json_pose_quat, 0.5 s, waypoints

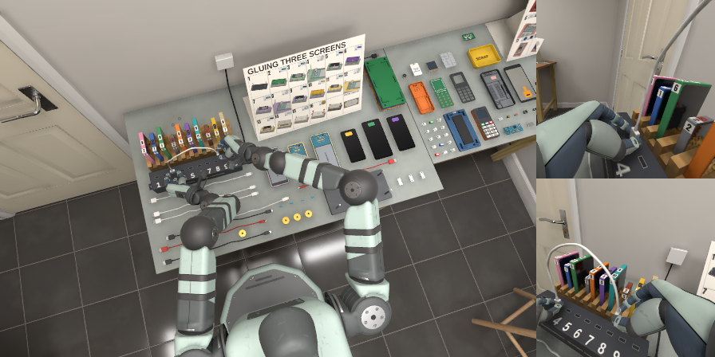R 624 36 157, 0 64 -77, 100 0 0, 2, tips 13 30 104, 13 50 105, 6 37 55, -8 35 49. L 626 207 78, 87 5 -50, 3 -100 -6, 3, tips 15 -28 104, 14 -50 105, 6 -38 53, -8 -36 47. Base. Camera 219 14 1253, 25 -9 -96, -28 -96 2
{"right": {"position": [0.624, 0.036, 0.157], "rotation": [0.241, -0.665, -0.665, -0.242], "gripper": 0.002, "thumb": [0.013, 0.030, 0.104], "index": [0.013, 0.050, 0.105], "middle": [0.006, 0.037, 0.055], "ring": [-0.008, 0.035, 0.049]}, "left": {"position": [0.626, 0.207, 0.078], "rotation": [0.031, -0.865, 0.002, -0.500], "gripper": 0.003, "thumb": [0.015, -0.028, 0.104], "index": [0.014, -0.050, 0.105], "middle": [0.006, -0.038, 0.053], "ring": [-0.008, -0.036, 0.047]}, "base": [0.000, 0.000, 0.000]}

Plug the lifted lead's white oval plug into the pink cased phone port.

{"right": {"position": [0.625, 0.037, 0.157], "gripper": 0.000, "thumb": [0.013, 0.035, 0.103], "index": [0.013, 0.045, 0.103]}, "left": {"position": [0.626, 0.207, 0.070], "rotation": [0.030, -0.868, 0.001, -0.496], "gripper": 0.000, "thumb": [0.017, -0.063, 0.085], "index": [0.021, -0.016, 0.084]}}
